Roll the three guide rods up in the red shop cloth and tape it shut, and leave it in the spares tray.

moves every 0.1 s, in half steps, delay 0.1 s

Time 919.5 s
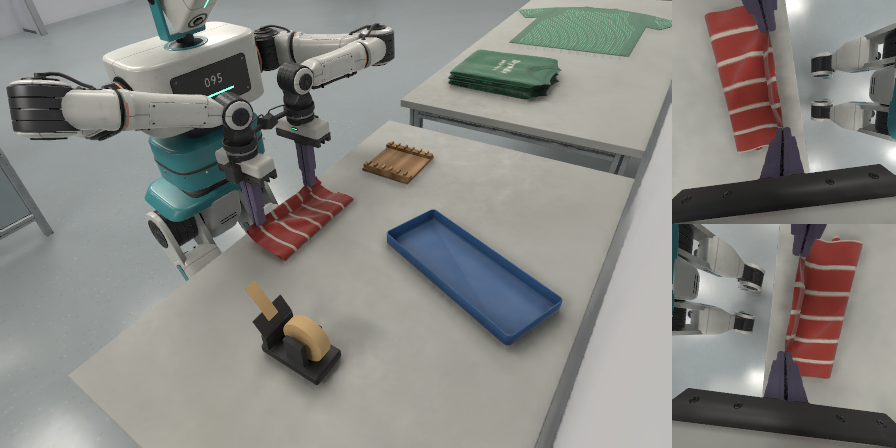C539 R441655444501600499580499441002e381564406 L468656481500600498420502560002e516593539

R497520504 L496518502
R498518502 L496520502
R500518500 L498520502
R498518500 L500520502
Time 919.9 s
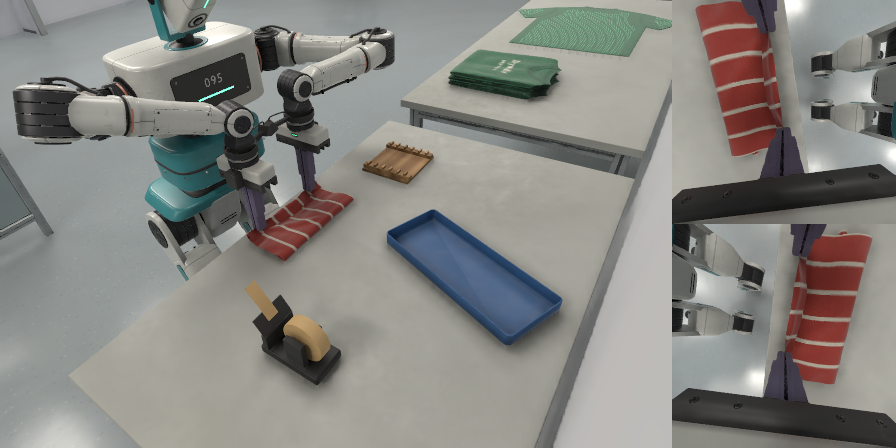C539 R440660445501600499580499441002e383566405 L467660482500600498420501560002e516595539

R498514500 L500516500
R498510500 L498510498
R500506500 L498504498
hold
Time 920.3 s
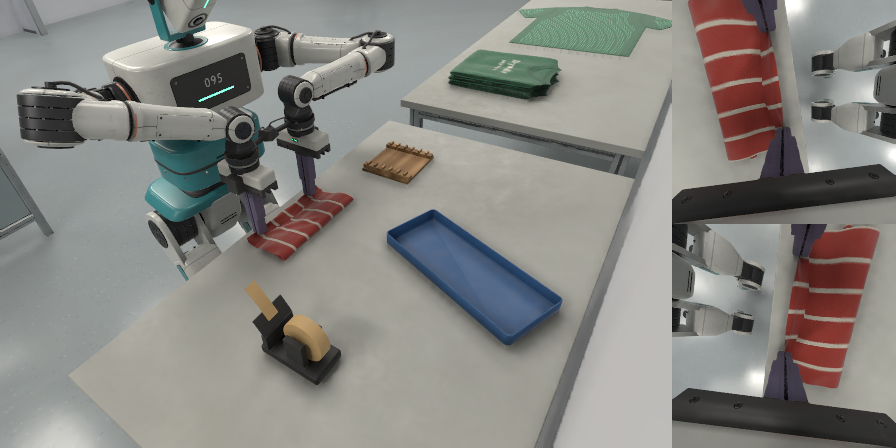C539 R440663445501600499581499441002e384567405 L467663482500600498420501560002e516597539

hold
hold
R500500500500500500518 L500500500500500500518
hold
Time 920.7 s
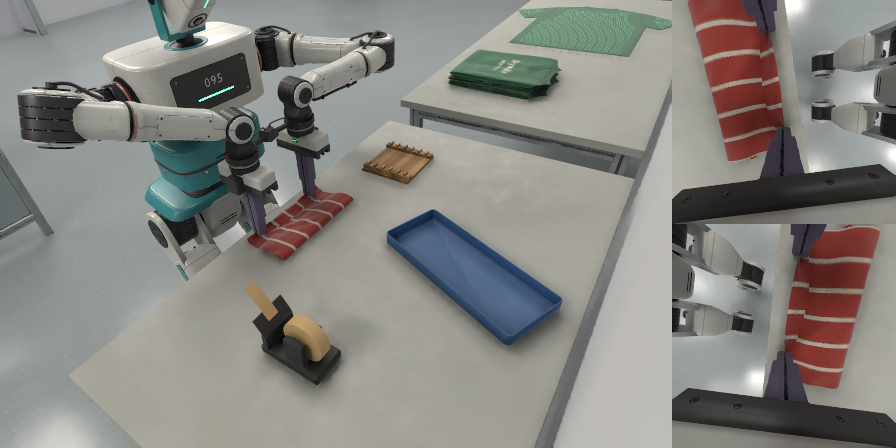C539 R440663445501600499580499441002e384568405 L467663482500600498420501560002e516597539

hold
hold
hold
hold
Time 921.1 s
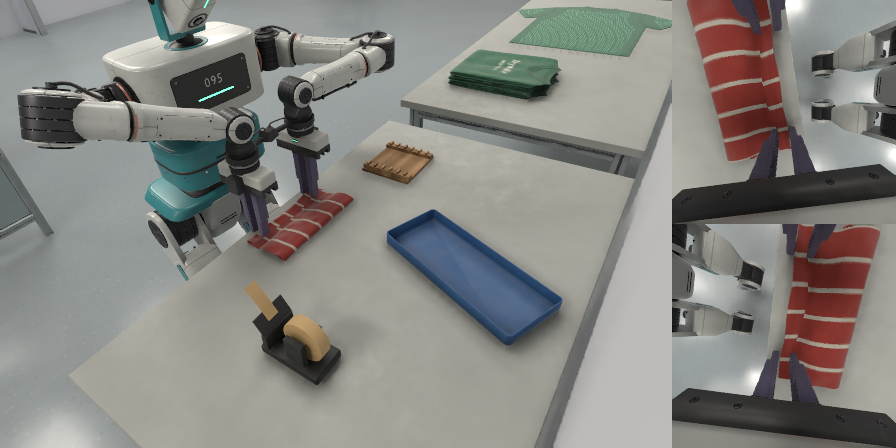C539 R440663445501600499580499441020e384568405 L467663482500600498420501560020e516597539

hold
hold
hold
R498496500 L500496502
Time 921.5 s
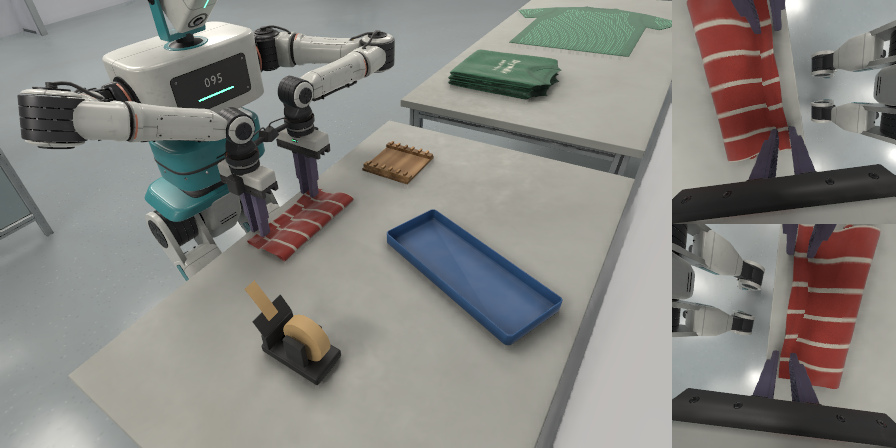C539 R440663445501600499580499441020e384568405 L467663482500600498420501560020e516597539

R496492502 L498492502
R496488502 L496488502
R496484502 L496484502
R498482502 L498482502
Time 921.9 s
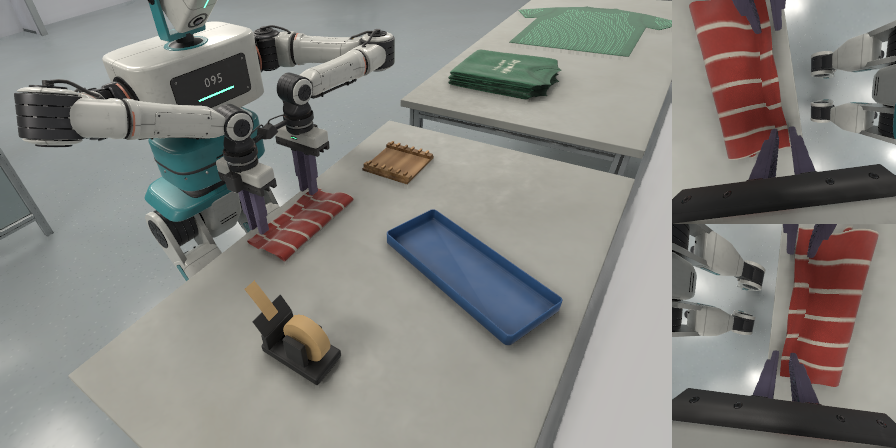C539 R439661445501600499580499441020e383567405 L466661483500600498420501560020e516596539

R498484502 L500482500
R500486500 L500486500
R500488498 L500490500
L500494500
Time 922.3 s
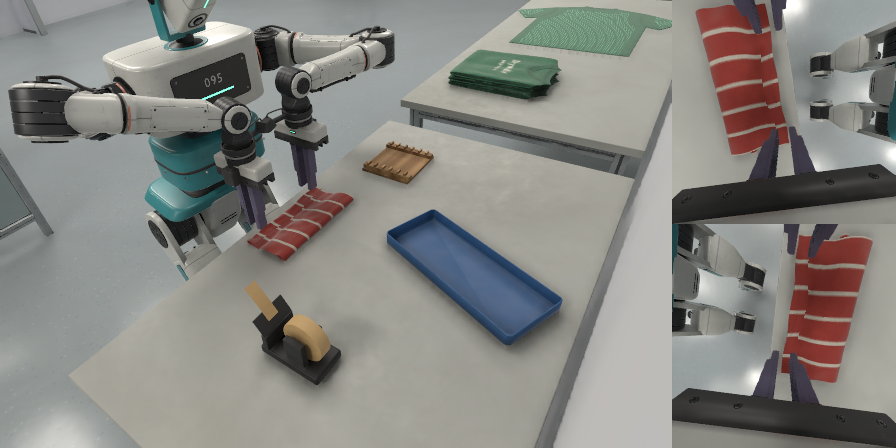C539 R439657445501600499580499441020e382565405 L466658483500600498420501560020e516594539

hold
R500500500
hold
hold
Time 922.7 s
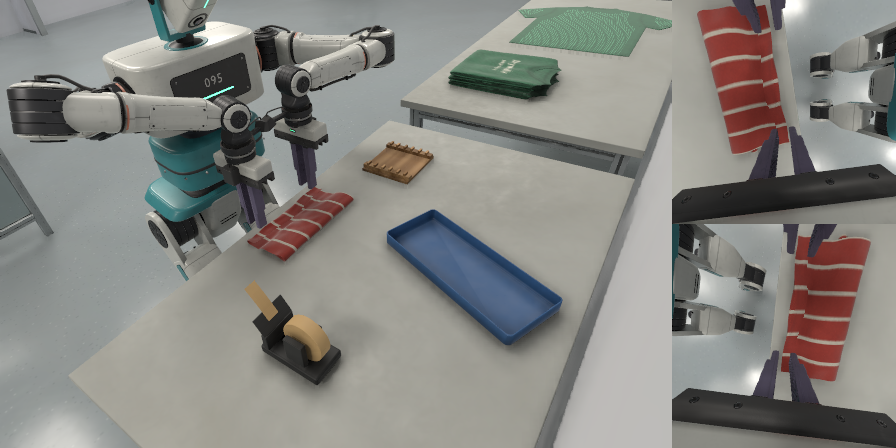C539 R439657445501600500580499441020e381565405 L466657483500600498420501560020e516594539

hold
hold
R506500497500500500494 L503500496500500500494
R511500493500500500487 L509500489500500500487
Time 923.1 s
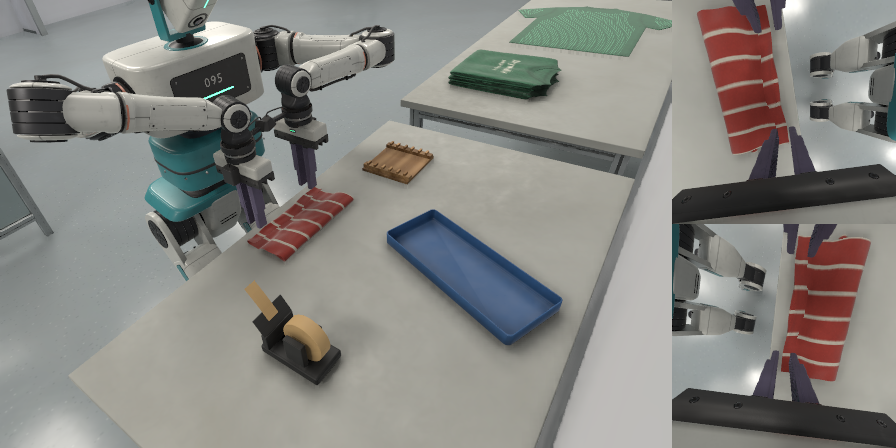C539 R439657445501600499580499441020e381565405 L466657483500600498420501560020e516594539

R519500488 L514500482
R522500485500500500480 L519500477500500500480
R526500483 L523502475
R526500481 L523502473
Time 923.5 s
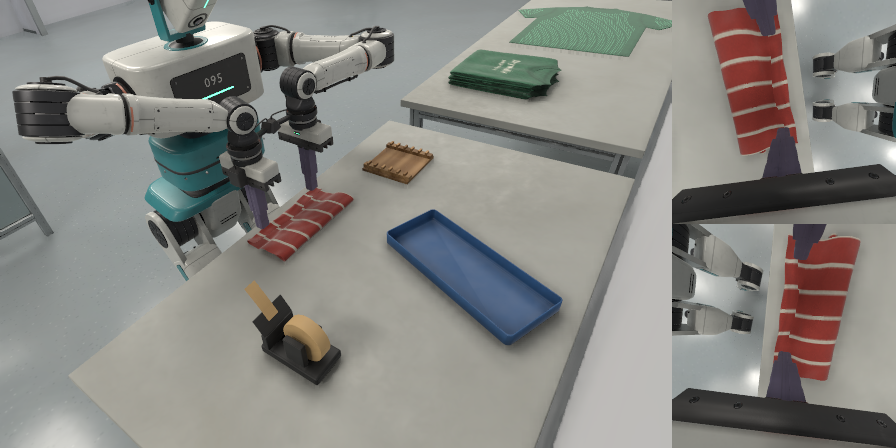C539 R444657442501600500580499441000e384566405 L471657478500600498420501560000e515594538

R528502480 L522502471500500500500
R530502480 L522500471
R530502480 L523500473
R528502482 L523500473
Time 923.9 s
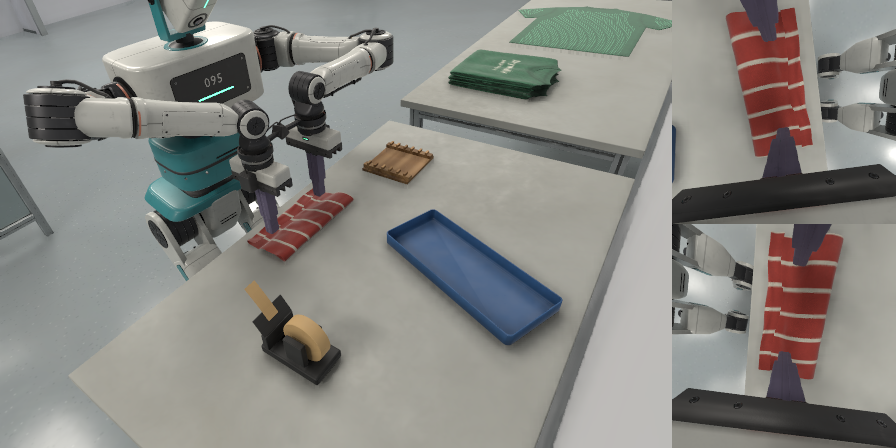C539 R450657437501600500581499441000e387568406 L475658472500600499420501560000e514595535

R524502485 L519502475
R519504488 L514504480
R511506494 L509506489
R504508498 L503508496
